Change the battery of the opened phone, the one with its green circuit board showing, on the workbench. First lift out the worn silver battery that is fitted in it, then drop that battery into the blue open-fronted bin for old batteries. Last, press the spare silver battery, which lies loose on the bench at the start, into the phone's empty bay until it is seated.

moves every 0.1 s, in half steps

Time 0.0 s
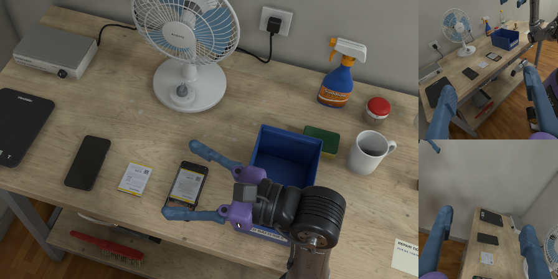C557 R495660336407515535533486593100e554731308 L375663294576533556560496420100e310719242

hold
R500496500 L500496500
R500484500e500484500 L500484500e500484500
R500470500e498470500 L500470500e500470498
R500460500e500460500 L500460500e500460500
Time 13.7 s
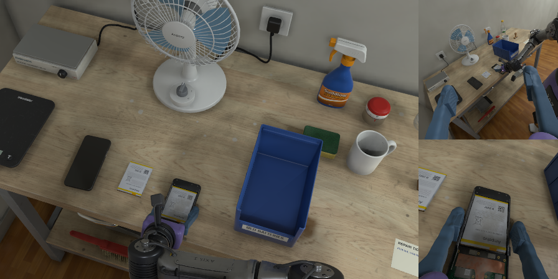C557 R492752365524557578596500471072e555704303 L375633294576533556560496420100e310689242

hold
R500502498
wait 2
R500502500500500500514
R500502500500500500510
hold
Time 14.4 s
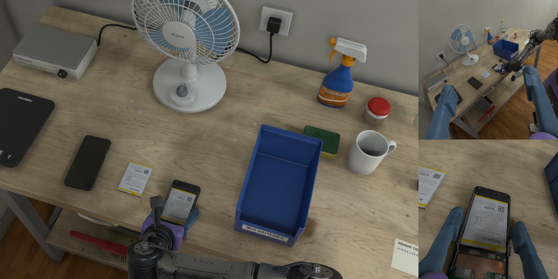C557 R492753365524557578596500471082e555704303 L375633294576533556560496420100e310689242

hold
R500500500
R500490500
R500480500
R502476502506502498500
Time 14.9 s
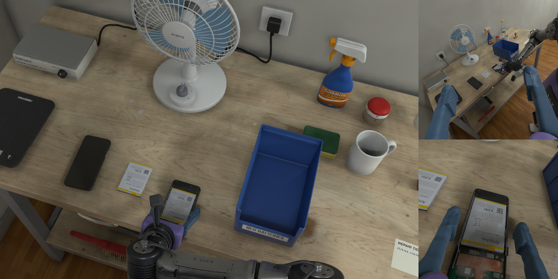C557 R492750365524557579596500471082e555703303 L375633294576533556560496420100e310689242

R502478504514504494500
R502486506520506492500
R502494506526508489500
R502498504530510487500
R502500502530510487500
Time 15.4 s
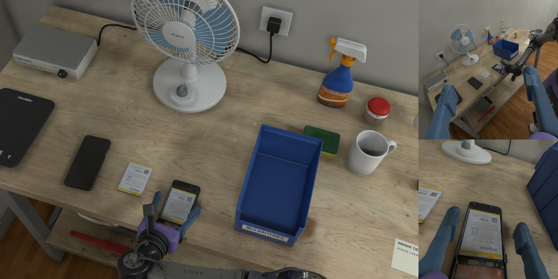C557 R492747366535535587593498464082e551710302 L375633294576533556560496420100e310689242

R502502504530510487500
R502500504530510489500
R502500504530508489500
R502500502528508487500
R500500502522508490500e476526488
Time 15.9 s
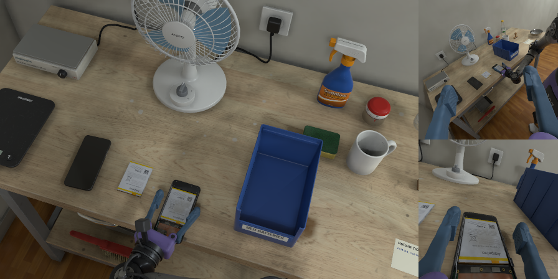C557 R493747367545506589590499455082e543718300 L375633294576533556560496420100e310689242

R500500502516506494500
R500500500508502496500
hold
R500500500500500500500
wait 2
R502506500
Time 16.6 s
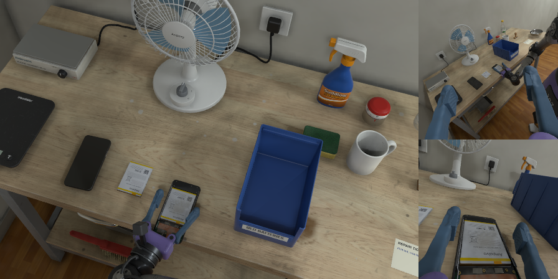C557 R493747367546500589589500454082e541721299 L375633294576533556560496420100e310689242

R502512500
R500516500
R500518500
R500514500500498500500
R500510500
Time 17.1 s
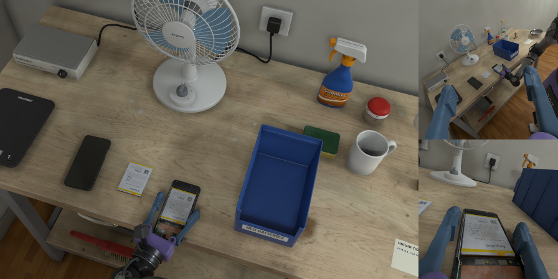C557 R493751367545500589589500455082e540722298 L375633294576533556560496420100e310689242

hold
hold
hold
R502504500502500498495
hold
hold
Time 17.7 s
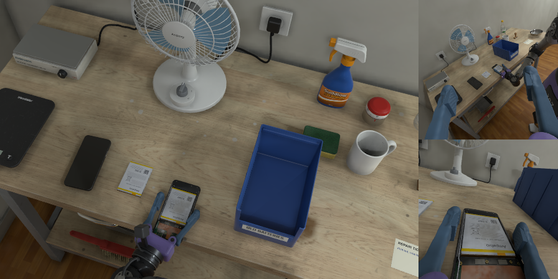C557 R493751367545501589589500455077e540722298 L375633294576533556560496420100e310689242

hold
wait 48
R500500500500500500500
hold
hold
hold
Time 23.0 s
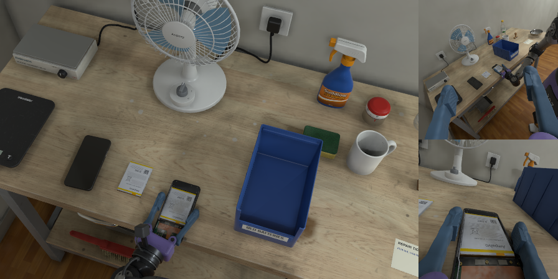C557 R493751368545501589589500455077e540722298 L375633294576533556560496420100e310689242

R500500500500500500504
hold
hold
hold
hold
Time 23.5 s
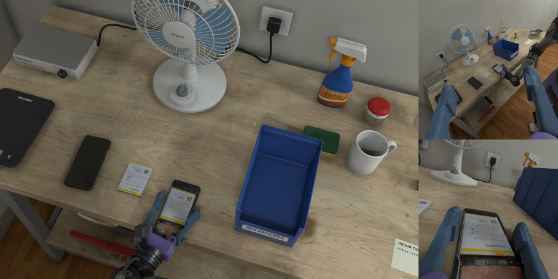C557 R493751368545501589589500455081e540722298 L375633294576533556560496420100e310689242

R502494500
R502488498502500498506
R500484498500500498500e504500496
R498482500496498502503e508498492
R498486500488496506500
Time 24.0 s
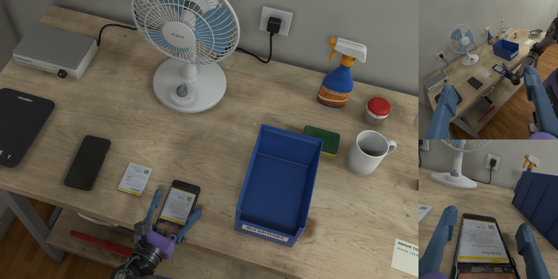C557 R493747367544503590590500456090e541721297 L375633294576533556560496420100e310689242

R498492498478492508500
R498498496472488511500
R498504496470488513500
R496504496470488513500
R496506496470488513500
